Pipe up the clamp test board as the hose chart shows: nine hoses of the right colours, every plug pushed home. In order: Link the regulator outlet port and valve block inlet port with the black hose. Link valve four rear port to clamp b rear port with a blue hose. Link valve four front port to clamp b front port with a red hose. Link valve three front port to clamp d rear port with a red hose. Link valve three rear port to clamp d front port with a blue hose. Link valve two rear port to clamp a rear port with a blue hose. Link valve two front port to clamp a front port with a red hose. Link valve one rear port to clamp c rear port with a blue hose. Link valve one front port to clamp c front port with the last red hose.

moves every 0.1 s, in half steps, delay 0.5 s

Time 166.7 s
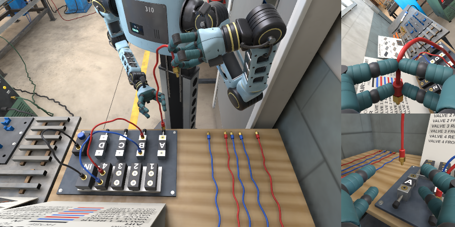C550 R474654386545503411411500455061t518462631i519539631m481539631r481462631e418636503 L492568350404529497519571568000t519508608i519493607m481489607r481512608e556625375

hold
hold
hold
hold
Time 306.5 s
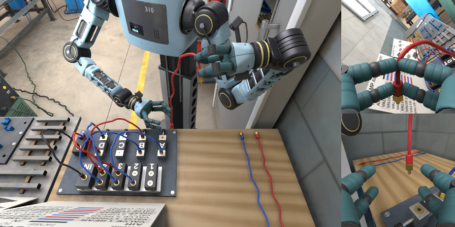C550 R482655374584503445445500416061t518462631i519539631m481539631r481462631e382623450 L507570343401509490500573569000t519507608i519493608m481489608r481511608e550632383

hold
hold
hold
hold
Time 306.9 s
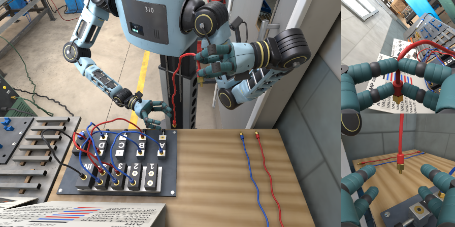C550 R482655374584503445445500416061t518462631i519539631m481539631r481462631e382623450 L507570343401509490500573569000t519507608i519493608m481489608r481511608e550632383

hold
hold
hold
hold
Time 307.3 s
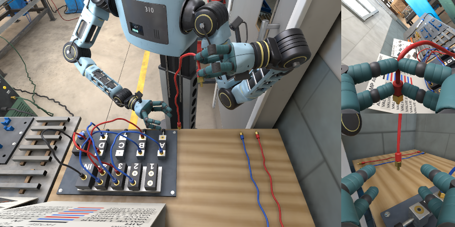C550 R482655374584503445445500416061t518462631i519539631m481539631r481462631e382623450 L507570343401509490500573569000t519507608i519493608m481489608r481511608e550632383

hold
hold
hold
hold
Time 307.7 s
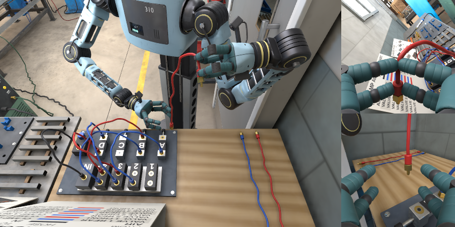C550 R482655374584503445445500416061t518462631i519539631m481539631r481462631e382623450 L507570343401509490500573569000t519507608i519493608m481489608r481511608e550632383

hold
hold
hold
hold
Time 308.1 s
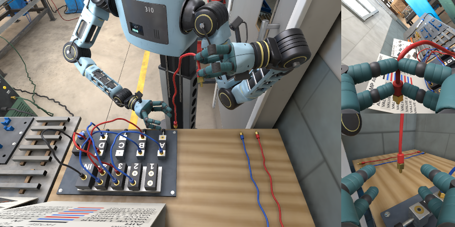C550 R482655374584503445445500416061t518462631i519539631m481539631r481462631e382623450 L507570343401509490500573569000t519507608i519493608m481489608r481511608e550632383

hold
hold
hold
hold
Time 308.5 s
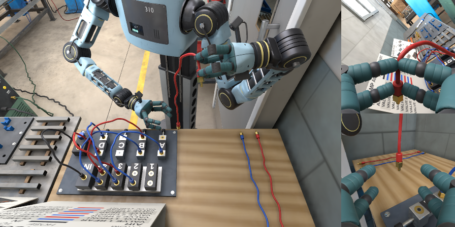C550 R482655374584503445445500416061t518462631i519539631m481539631r481462631e382623450 L507570343401509490500573569000t519507608i519493608m481489608r481511608e550632383

hold
hold
hold
hold
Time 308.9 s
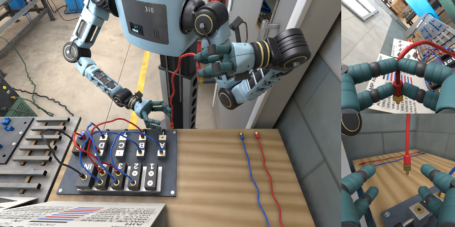C550 R482655374584503445445500416061t518462631i519539631m481539631r481462631e382623450 L507570343401509490500573569000t519507608i519493608m481489608r481511608e550632383

hold
hold
R510480490t500505500i500495500m500495500r500505500
R523462477
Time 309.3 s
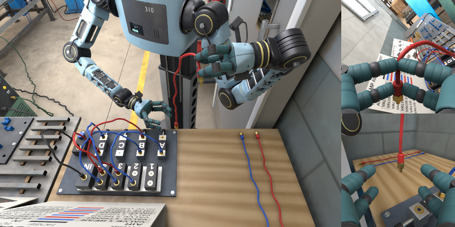C550 R482655374584503445445500416061t518462631i519539631m481539631r481462631e382623450 L507570343401509490500573569000t519507608i519493608m481489608r481511608e550632383

R540454464t500505500i500495500m500495500r500505500
R549460459t500501500i500499500m500499500r500501500
R550472460t500508498i500487498m500487498r500513498
R545484468t500502500i500497500m500497500r500503500
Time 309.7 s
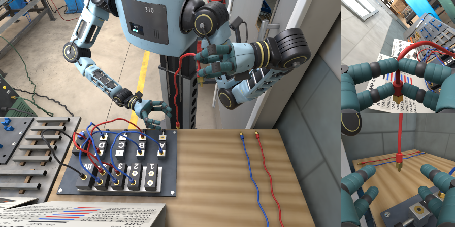C550 R482655374584503445445500416061t518462631i519539631m481539631r481462631e382623450 L507570343401509490500573569000t519507608i519493608m481489608r481511608e550632383

R530492482t500509499i500487498m500487498r500514498
Rt500498501i500503501m500503501r500497501
Rr500496500
Rm500506501
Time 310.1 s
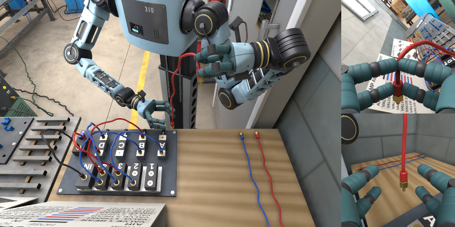C550 R488649369584503445445500416051t518467631i519534631m481534631r481466631e386623445 L507570343401509490500573569000t519507608i519493608m481489608r481511608e550632383

hold
hold
Ri500501500
hold
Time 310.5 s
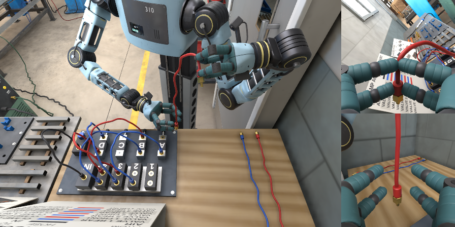C550 R494647364584503445445500416037t518473631i519525630m481526630r481475630e390624441 L507570343401509490500573569000t519507608i519493608m481489608r481511608e550632383

hold
hold
hold
hold
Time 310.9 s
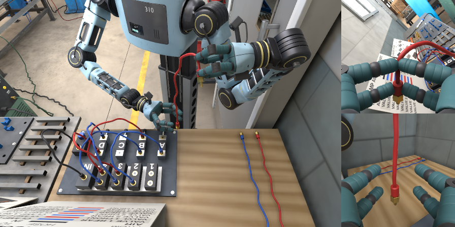C550 R494647364584503445445500416045t518469631i519530631m481531631r481469631e391624441 L507570343401509490500573569000t519507608i519493608m481489608r481511608e550632383

hold
hold
hold
hold
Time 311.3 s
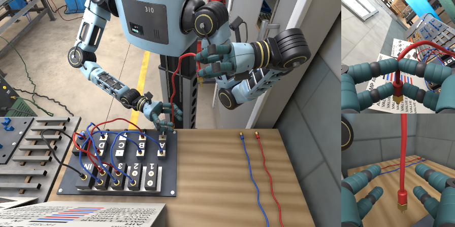C550 R494647364584503445445500416046t518469631i519531631m481531631r481469631e391624441 L507570343401509490500573569000t519507608i519493608m481489608r481511608e550632383

hold
hold
hold
hold
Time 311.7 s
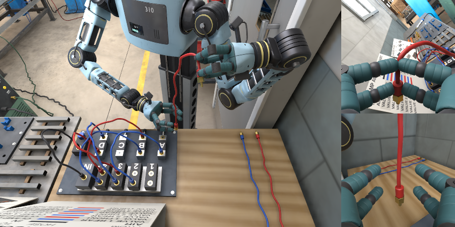C550 R494647364584503445445500416046t518469631i519531631m481531631r481469631e391624441 L507570343401509490500573569000t519507608i519493608m481489608r481511608e550632383

hold
hold
hold
hold
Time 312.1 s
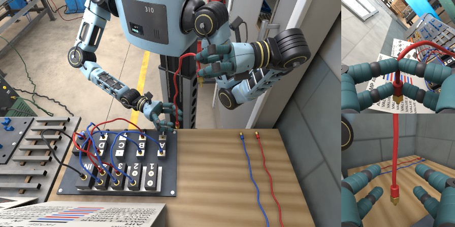C550 R494647364584503445445500416046t518469631i519531631m481531631r481469631e391624441 L507570343401509490500573569000t519507608i519493608m481489608r481511608e550632383

hold
hold
hold
hold
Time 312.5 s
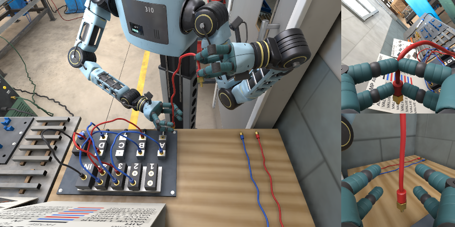C550 R494647364584503445445500416046t518469631i519531631m481531631r481469631e391624441 L507570343401509490500573569000t519507608i519493608m481489608r481511608e550632383

hold
hold
hold
hold
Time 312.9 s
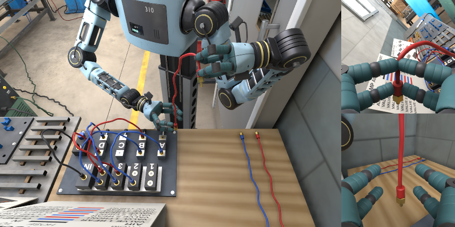C550 R494647364584503445445500416046t518469631i519531631m481531631r481469631e391624441 L507570343401509490500573569000t519507608i519493608m481489608r481511608e550632383

hold
hold
hold
hold
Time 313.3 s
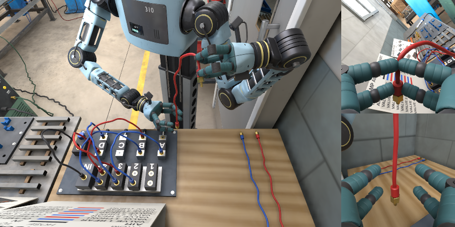C550 R494647364584503445445500416046t518469631i519531631m481531631r481469631e391624441 L507570343401509490500573569000t519507608i519493608m481489608r481511608e550632383

hold
hold
hold
hold
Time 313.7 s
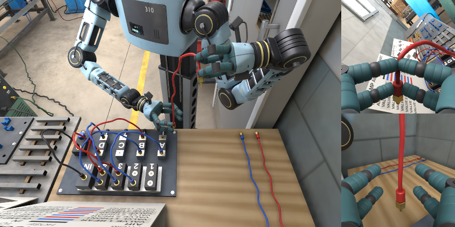C550 R494647364584503445445500416046t518469631i519531631m481531631r481469631e391624441 L507570343401509490500573569000t519507608i519493608m481489608r481511608e550632383

hold
hold
hold
hold
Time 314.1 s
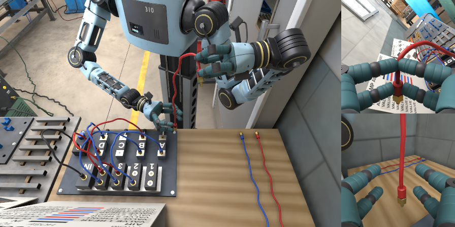C550 R494647364584503445445500416046t518469631i519531631m481531631r481469631e391624441 L507570343401509490500573569000t519507608i519493608m481489608r481511608e550632383

hold
hold
hold
hold
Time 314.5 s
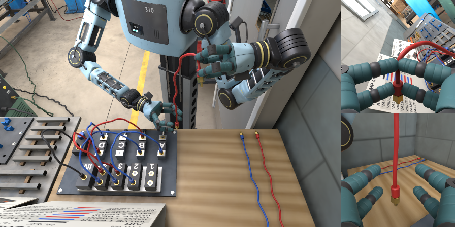C550 R494647364584503445445500416046t518469631i519531631m481531631r481469631e391624441 L507570343401509490500573569000t519507608i519493608m481489608r481511608e550632383

hold
hold
hold
hold
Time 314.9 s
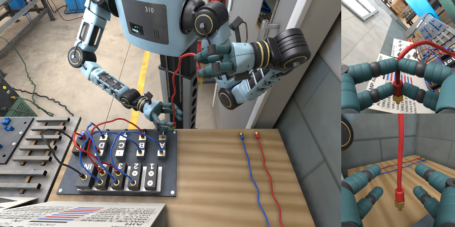C550 R494647364584503445445500416046t518469631i519531631m481531631r481469631e391624441 L507570343401509490500573569000t519507608i519493608m481489608r481511608e550632383

hold
hold
hold
hold
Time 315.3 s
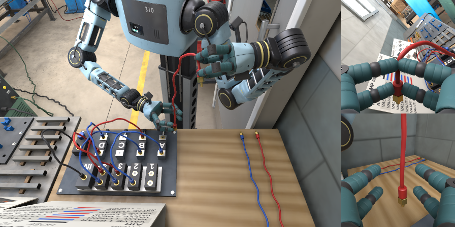C550 R494647364584503445445500416046t518469631i519531631m481531631r481469631e391624441 L507570343401509490500573569000t519507608i519493608m481489608r481511608e550632383

hold
hold
hold
hold
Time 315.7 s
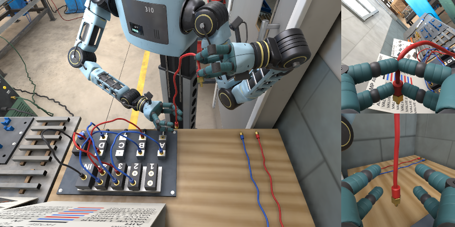C550 R494647364584503445445500416046t518469631i519531631m481531631r481469631e391624441 L507570343401509490500573569000t519507608i519493608m481489608r481511608e550632383

hold
hold
hold
hold
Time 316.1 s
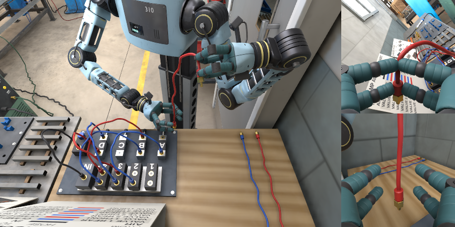C550 R494647364584503445445500416046t518469631i519531631m481531631r481469631e391624441 L507570343401509490500573569000t519507608i519493608m481489608r481511608e550632383

hold
hold
hold
hold
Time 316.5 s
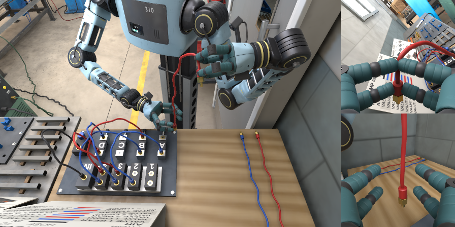C550 R494647364584503445445500416046t518469631i519531631m481531631r481469631e391624441 L507570343401510490500573569000t519507608i519493608m481489608r481511608e550632383

hold
hold
hold
hold
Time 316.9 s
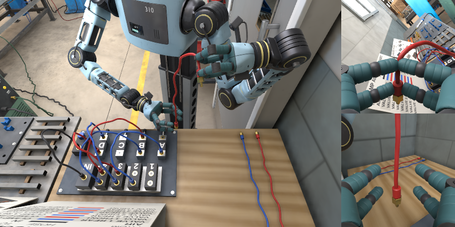C550 R494647364584503445445500416046t518469631i519531631m481531631r481469631e391624441 L507570343401509490500573569000t519507608i519493608m481489608r481511608e550632383

hold
hold
hold
hold
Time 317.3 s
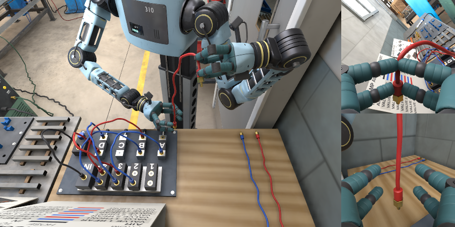C550 R494647364584503445445500416046t518469631i519531631m481531631r481469631e391624441 L507570343401509490500573569000t519507608i519493608m481489608r481511608e550632383

hold
hold
hold
hold
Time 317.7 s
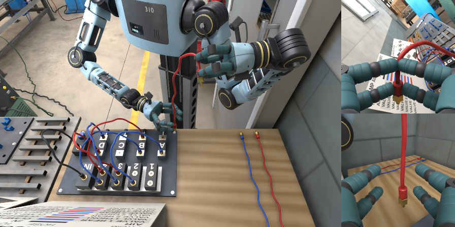C550 R494647364584503445445500416046t518469631i519531631m481531631r481469631e391624441 L507570343401509490500573569000t519507608i519493608m481489608r481511608e550632383

hold
hold
hold
hold
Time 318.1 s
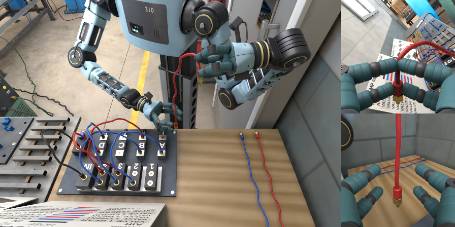C550 R494647364584503445445500416046t518469631i519531631m481531631r481469631e391624441 L507570343401509490500573569000t519507608i519493608m481489608r481511608e550632383

hold
hold
hold
hold
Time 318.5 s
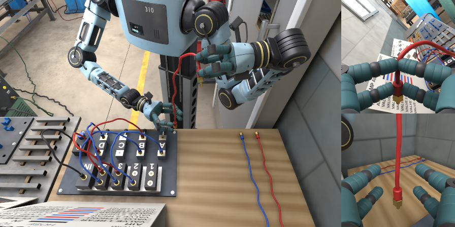C550 R494647364584503445445500416046t518469631i519531631m481531631r481469631e391624441 L507570343401509490500573569000t519507608i519493608m481489608r481511608e550632383

hold
hold
hold
hold
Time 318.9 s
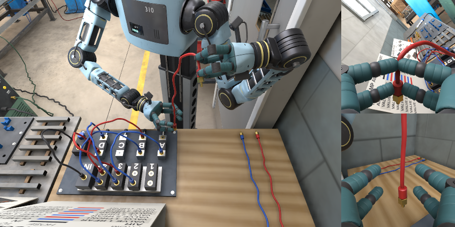C550 R494647364584503445445500416046t518469631i519531631m481531631r481469631e391624441 L507570343401509490500573569000t519507608i519493608m481489608r481511608e550632383

hold
hold
hold
hold
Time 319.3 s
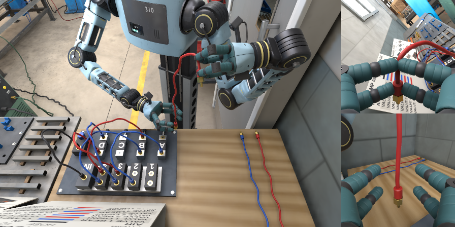C550 R494647364584503445445500416046t518469631i519531631m481531631r481469631e391624441 L507570343401509490500573569000t519507608i519493608m481489608r481511608e550632383

hold
hold
hold
R494498498t500504500i500496500m500496500r500503500
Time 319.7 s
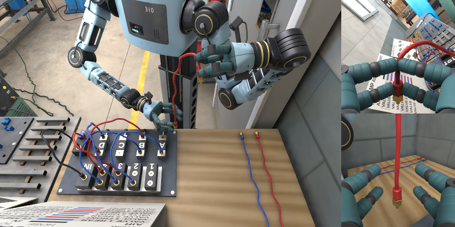C550 R494647364584503445445500416046t518469631i519531631m481531631r481469631e391624441 L507570343401509490500573569000t519507608i519493608m481489608r481511608e550632383

R491500496t500506500i500495500m500495500r500505500
R491500496i500495500m500495500
Rt500506500i500495500m500495500r500505501
Rt500506500i500495500m500495500r500505500
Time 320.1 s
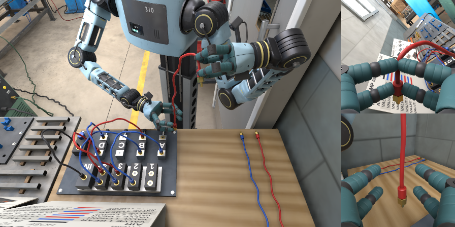C550 R494647364584503445445500416046t518469631i519531631m481531631r481469631e391624441 L507570343401509490500573569000t519507608i519493608m481489608r481511608e550632383

Rt500506500i500495500m500494500r500505500
Rt500506500i500495500m500494500r500505500
Rt500506500i500495500m500494500r500505500
Rt500506500i500495500m500494500r500505500
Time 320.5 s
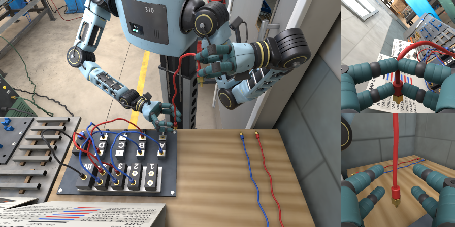C550 R493647364584503445445500416039t518473632i519528631m481528631r481472631e390624440 L507570343401509490500573569000t519507608i519493608m481489608r481511608e550632383

Rt500506500i500495500m500494500r500505500
Rt500506500i500495500m500494500r500505500
Rt500506500i500495500m500494500r500505500
Rt500506500i500495500m500494500r500505500
